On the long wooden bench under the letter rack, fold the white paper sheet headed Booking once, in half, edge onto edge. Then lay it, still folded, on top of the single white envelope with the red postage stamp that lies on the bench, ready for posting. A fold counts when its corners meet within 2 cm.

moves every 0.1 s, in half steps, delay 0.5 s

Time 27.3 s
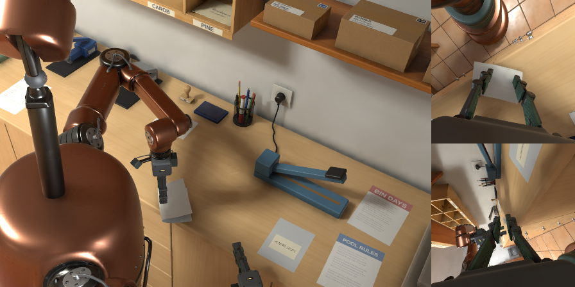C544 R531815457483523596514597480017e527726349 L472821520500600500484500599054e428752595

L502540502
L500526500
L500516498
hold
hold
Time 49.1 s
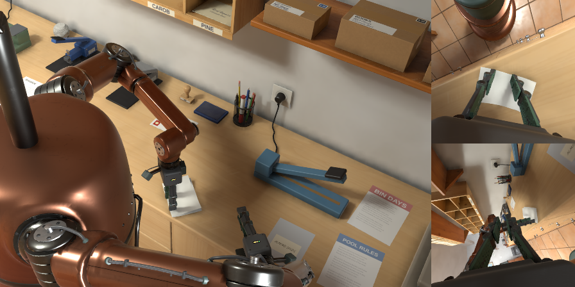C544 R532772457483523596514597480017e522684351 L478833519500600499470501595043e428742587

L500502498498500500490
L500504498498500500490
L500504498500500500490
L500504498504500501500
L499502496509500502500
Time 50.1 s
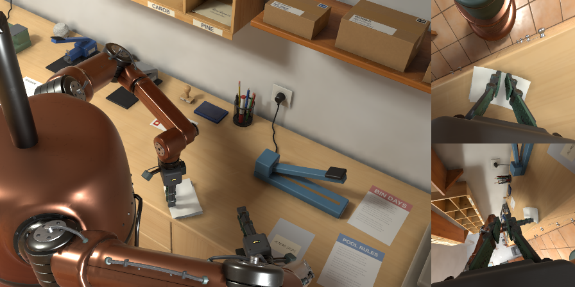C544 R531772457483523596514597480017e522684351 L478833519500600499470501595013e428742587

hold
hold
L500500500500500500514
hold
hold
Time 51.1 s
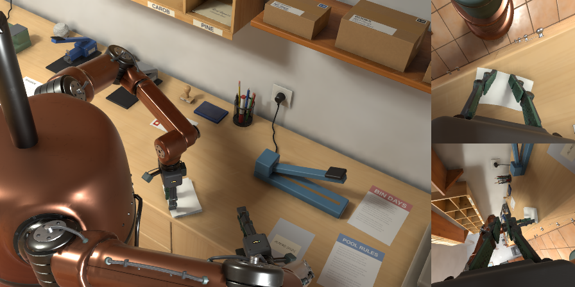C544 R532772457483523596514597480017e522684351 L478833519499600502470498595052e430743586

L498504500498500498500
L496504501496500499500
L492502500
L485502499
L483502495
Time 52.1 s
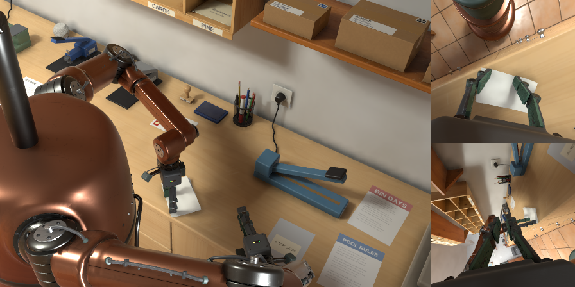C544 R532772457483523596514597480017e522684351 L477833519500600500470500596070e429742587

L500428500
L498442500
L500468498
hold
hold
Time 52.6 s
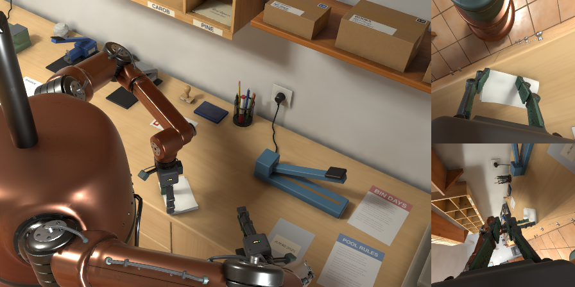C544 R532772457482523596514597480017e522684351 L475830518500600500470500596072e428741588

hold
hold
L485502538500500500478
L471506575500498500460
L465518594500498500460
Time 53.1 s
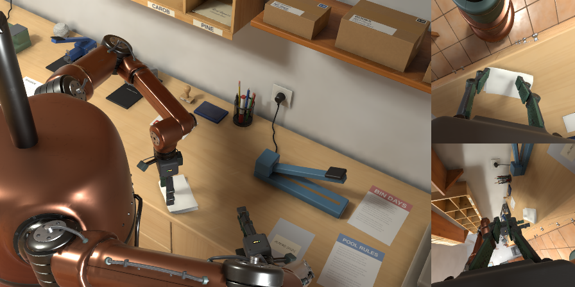C544 R532772457483523596514597480017e522684351 L475820518500600500470500596072e428735589

L469532585500498500461
L480544557
L490548532
L496544513
L497536505
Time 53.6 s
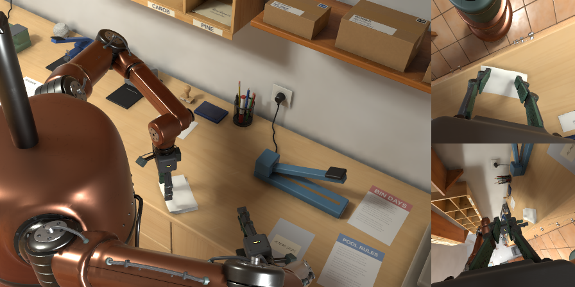C544 R532772457482522596514597480017e522684351 L472821525500600500470500595063e424731591

L498526502
L500518500
hold
L499504496500502500500
L495504487500508500500
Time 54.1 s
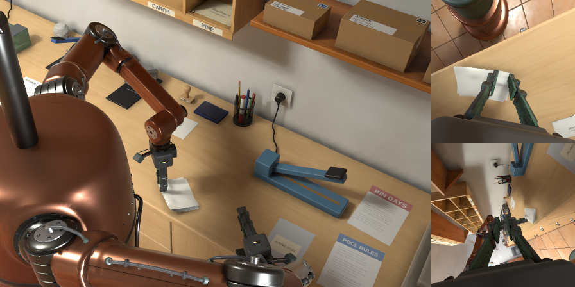C544 R532772457483523596514597480017e522684351 L469830535500600500469500595027e416727593

L491502475500514500500
L490502467500518500500
L490502467500518500500
L491502473500514500500
L495502483500510500500
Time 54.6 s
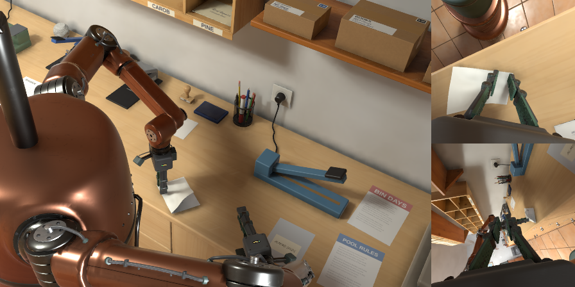C544 R531772457483523596514597480017e522684351 L469833535500600500470500595027e416729593

L496498491
L499490494
L500478498
L500462500
L500436500
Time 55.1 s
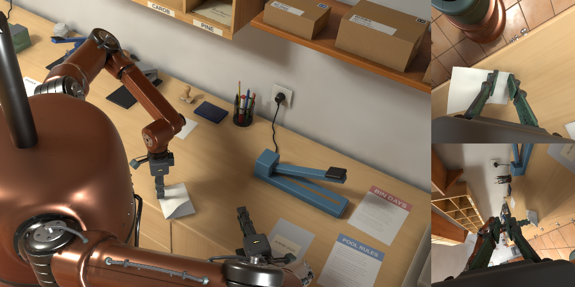C544 R532772457483523596514597480017e522684351 L467833530500600500481500598027e418731592

L500420500
L500434500
L498464498
L498488498
hold
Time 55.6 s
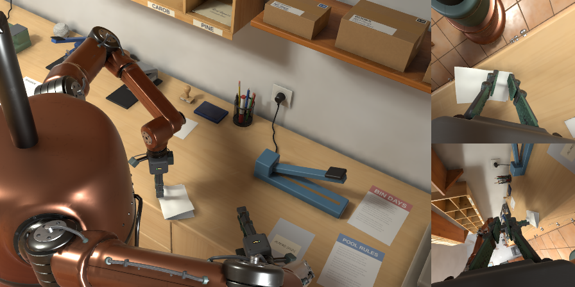C544 R532772457483523596514597480017e522684351 L467829529500600500482500598027e418730592

hold
hold
hold
hold
L500500500500454500503
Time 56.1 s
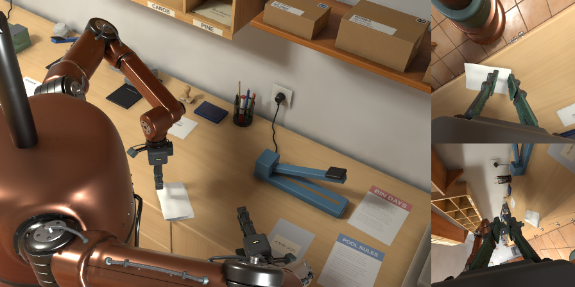C544 R532772457483523596514597480017e522684351 L467819529500600500482500598027e417723594

L500500500500410500506
L500500500500374500500
L498500498500364500506
L500500500500360500500
L500500500500360500504
L500500500500360500500
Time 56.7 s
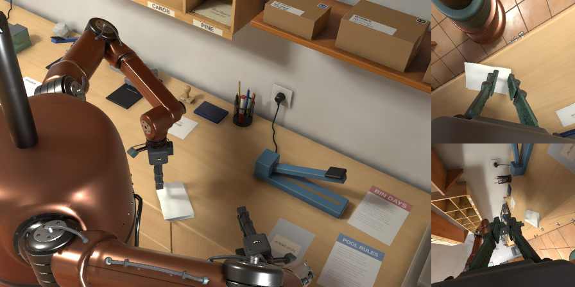C544 R532772457483523596514597480017e522684351 L467819529500600500477500597027e417723594

L500500500500360500504e478532494
L498500498500360500500
L498500498502360500504
L498500500502360500500
L500500500502368500500
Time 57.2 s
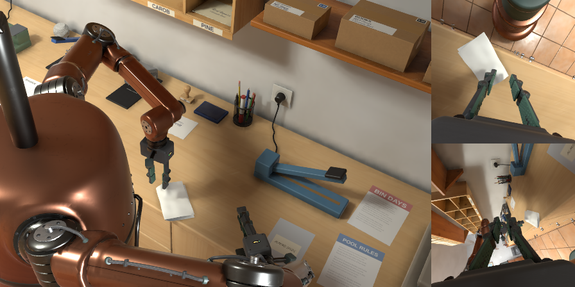C544 R532772457483523596514597480017e522684351 L467819529500600500407500536041e414727593

L500500500500406500500
L500500500500450500500
hold
hold
hold
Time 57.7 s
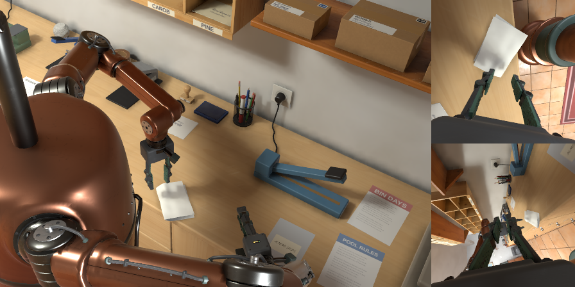C544 R531772457483523596514597480017e522684351 L467819529500600500421500439048e410734592

hold
Le507490503
L500500498e518474507
Le527456511
Le531448512
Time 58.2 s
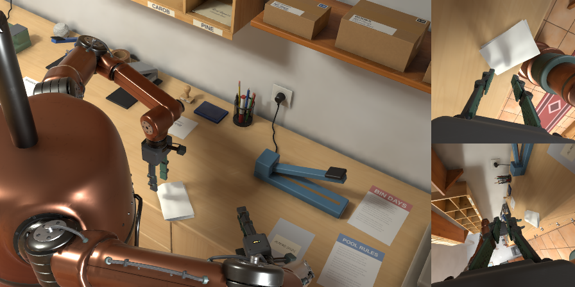C544 R532772457483523596514597480017e522684351 L467819529500600500452500412048e408737591

Le532448510
Le530452509
Le532452506
L501494482491498498500
L505490452479494496500e507478503
L507494421466490492500e494500499
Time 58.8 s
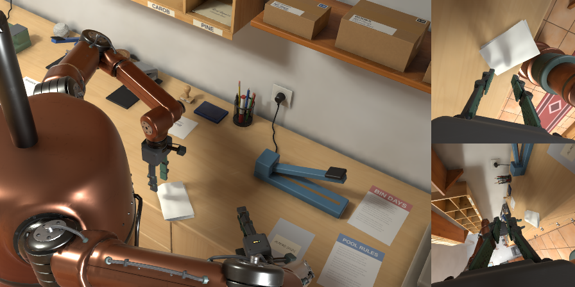C544 R532772457483523596514597480017e522684351 L467819529500600500452500412048e412731592

L510504402460488491500e488518500
L510514394455486490500
L512518394453484491500
L513516396453480491500
L514512400453478489500
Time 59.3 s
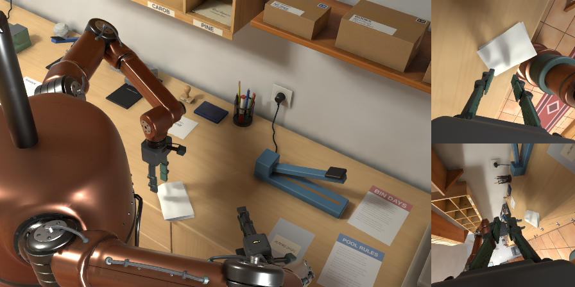C544 R532772457483523596514597480017e522684351 L468818526501600496453497412048e417723594

L515510406455476490500
L516506412455474490500
L517504417457474490500
L518502423459472489500
L520500431460470491500e464550482
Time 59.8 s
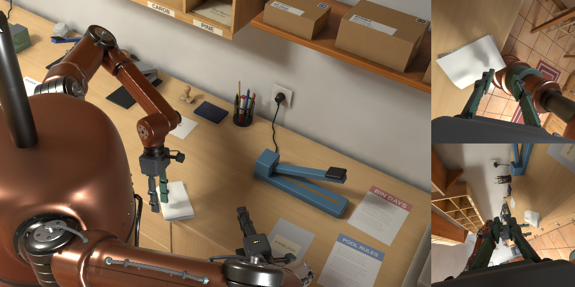C544 R532772457483523596514597480017e522684351 L470820505509594467461472412048e415730593

L521498439460468491500
L522496447462468493500
L522496453464466493500
L521496459464464493500
L520496468464464493500
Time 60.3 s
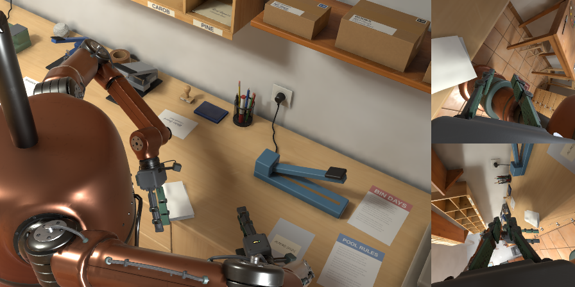C544 R532772457482523596514597480017e522684351 L473822486523578442474448419048e408742589

L518498476466462494500e478530482
L519500484468462494500e509514494
L515502493471460495500e515512495
L514502499471460495500e502520489
L509506506473458495500e477532478
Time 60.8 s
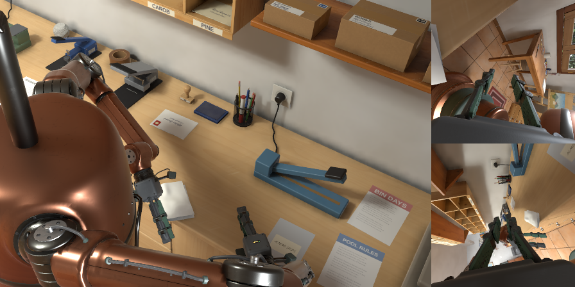C544 R532772457483523596514597480017e522684351 L478821475542559431489428432048e400752585

L506506511473458495500e460540471
L499510518475458495500
L496510523477456494500
L491514530478456494500
L486514533478456494500
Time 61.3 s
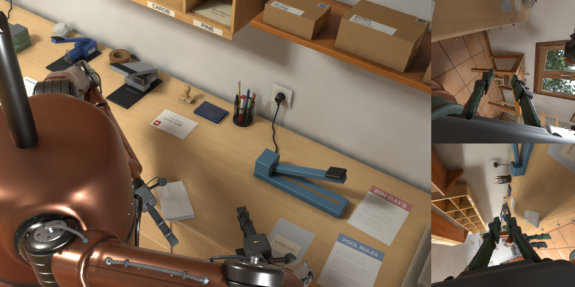C544 R532772457483523596514597480017e522684351 L482821471563541434503414449048e399757582

L479518539480454494500
L471518542480454494500
L464520547482452493500
L456520549484454493500
L449520552486452490500
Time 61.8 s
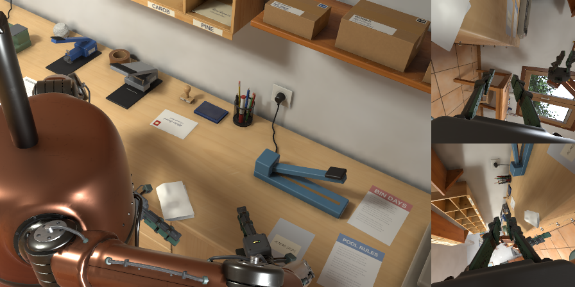C544 R532772457483523596514597480017e522684351 L482823475582527450512406469048e389765575

L443520554488452488500
L439520554489452486500
L437522553491454483500
L450524548493460483500
L471528540496468480500
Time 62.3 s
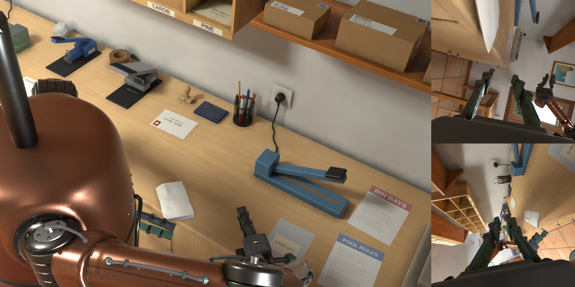C544 R532772457482523596514597480017e522684351 L476827484596518477515402487048e376772565

L491524528497478484500
hold
hold
hold
hold
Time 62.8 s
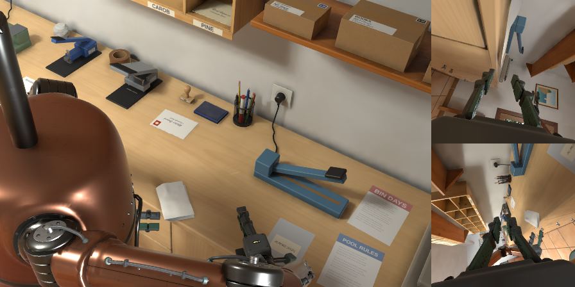C544 R531772457482523596514597480017e522684351 L464832496599507508507400499048e364777552

L523502504500500500494
L542504508500500500484
L553506510
L546506508500500500477
L531506504
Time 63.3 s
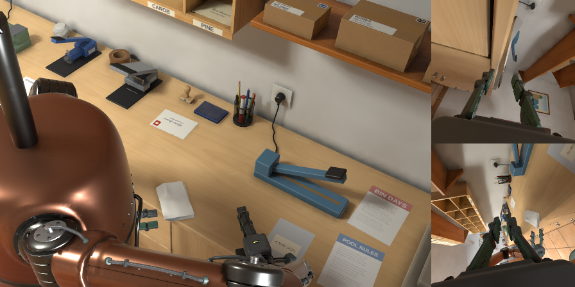C544 R531772457483523596514597480017e522684351 L463835499598500518500400500048e364781547

L519506503500500500474
L509508502
L504502501
L502480502500498500500
L501452506500494500500
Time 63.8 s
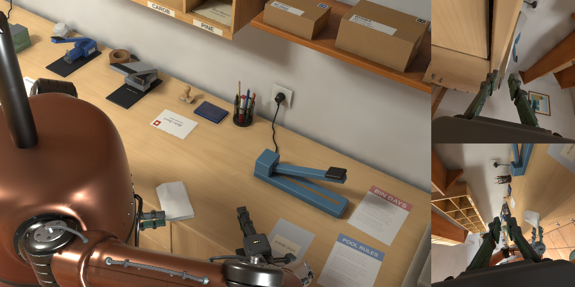C544 R532772457483523596514597480017e522684351 L470836501598500518500400500026e367783547

L501418518500490500500
L502394532500486500500
L505388556500480500500
L507396578502476498500
L510412598502474498500
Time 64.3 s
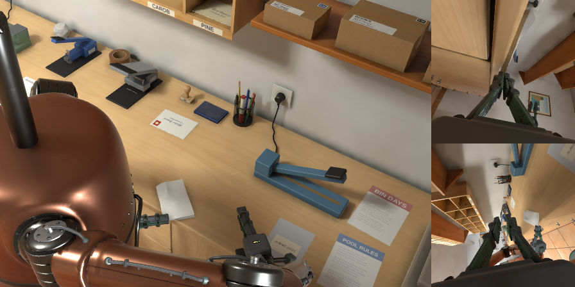C544 R532772457483523596514597480017e522684351 L473836501598500518500400500002e369784547

L511428614502472498500e486464531
L513446624502472498500
L512460630500472498500
L515472632500472500500
L514480636500472500500
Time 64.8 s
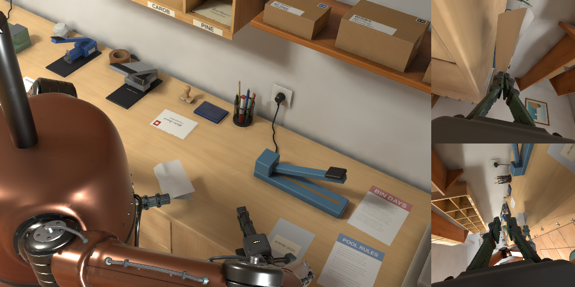C544 R531772457482522596514597480017e522684351 L473816509596501529501400501001e361776551

L514488636500472500500
L514494636500472500500e512486522
L516498635500472500500e516490521
L516500637500472500500e520492521
L516504637500472500500e521496516
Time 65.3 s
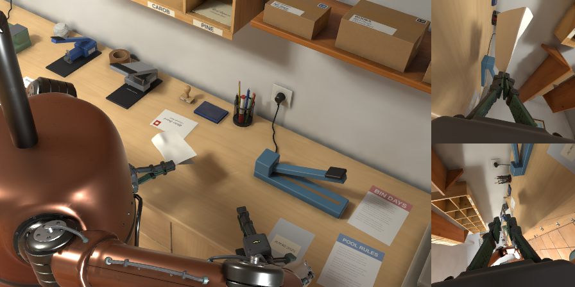C544 R532772457482523596514597480017e522684351 L476805535589500546500400500001e359769558

L514506638500472500500e523498516
L514508638500472500500e527502515
L516508635500472500500
L513508624500476500500
L512508606500478500500
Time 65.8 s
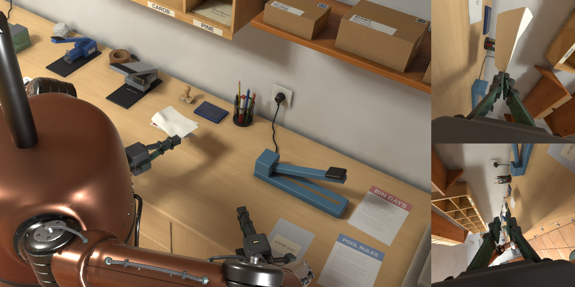C544 R531772457483523596514597480017e522684351 L480803564578500563500400500001e361765563

L508506584500482500500
L506506562498486500500
L503504536
L501502518
hold
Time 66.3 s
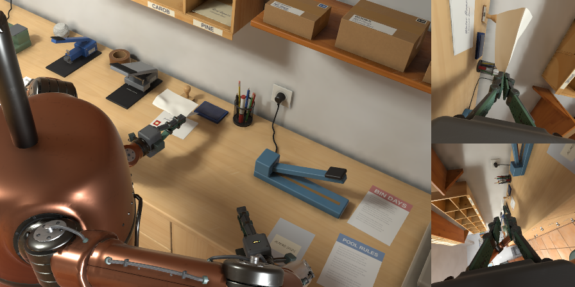C544 R532772457483523596514597480017e522684351 L483804592565500576500400500001e367765566

hold
hold
L500526500493500505500
L500550500486500511500e502500502
L498572498475500519500
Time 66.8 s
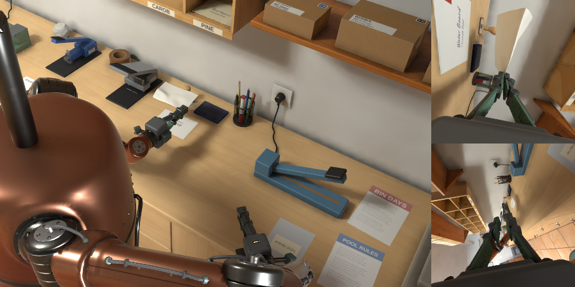C544 R532772457483523596514597480017e522684351 L484805605558500582500400500001e370766567

L498576498468500522500
L495574495464500525500
L494568491466500525500
L491556487470502522500
L491544487473500517500
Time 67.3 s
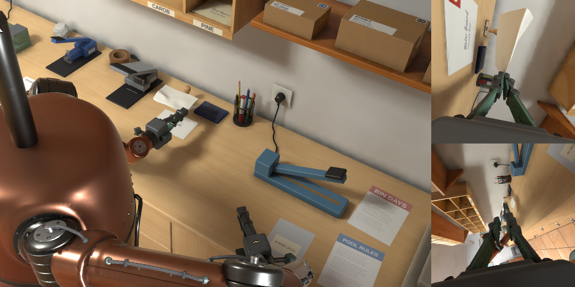C544 R532772457483523596514597480017e522684351 L484810605557506582503400505001e370767567

L494530491482500512500
L497518494
L500510498
hold
hold
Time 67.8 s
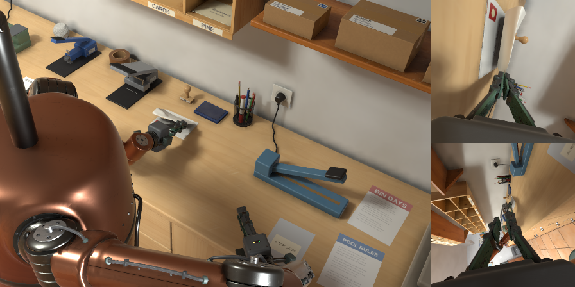C544 R532772457483523596514597480017e522684351 L483825604554534577520406528001e370765568

hold
L500500500500500500512
hold
hold
hold
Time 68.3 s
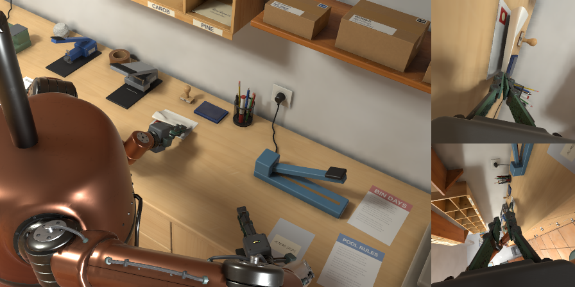C544 R532772457483523596514597480017e522684351 L483828603553540575523409533001e370765568

L500500500498500502511
L503496506487500509500e506474523
L506490511477500517519
L509488515468500522500
L510490512464500525517
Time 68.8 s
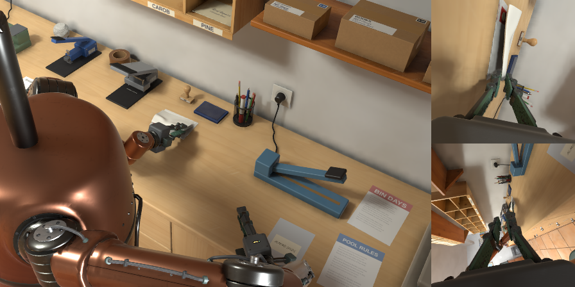C544 R532772457483523596514597480017e522684351 L483828603553541575523409533014e370765568

L510490512462500527500
L510492512462500527508
L508496511462500527500
L508502509462500527500
L505506507462500527500
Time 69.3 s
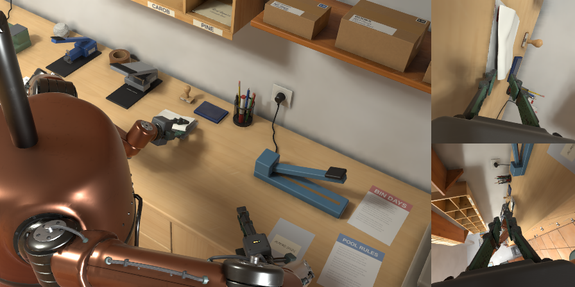C544 R532772457483523596514597480017e522684351 L484827605548555568531416545037e371759573

L505508507462500527500
L503508506462500527500
L503508506462500527500
L503508506462498526500
L503508506462498526500
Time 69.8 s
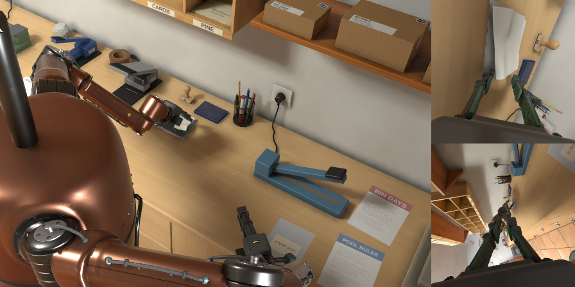C544 R531772457483523596514597480017e522684351 L486827607535579550546439564048e379744584

L503510504462498526500
L502510502462500526512
L499506492473500517500
L493500485485500509522
L486496478
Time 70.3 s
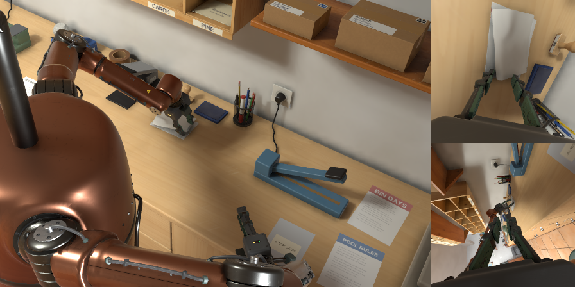C544 R532772457483523596514597480017e522684351 L487829609518595527555467577048e391732590

L481486475
L478464470
L473440462
L466416451
L456406437
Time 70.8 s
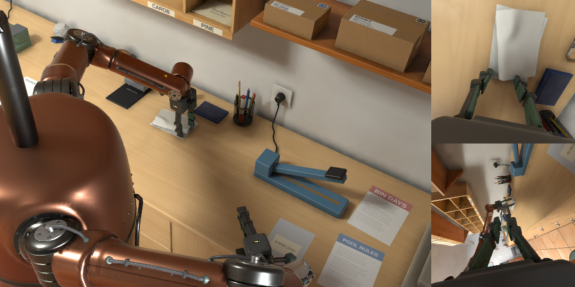C544 R532772457483523596514597480017e522684351 L486830608506600507557491581064e400732592

L447408427
L444420421
L452440430
L463460446
L478480468
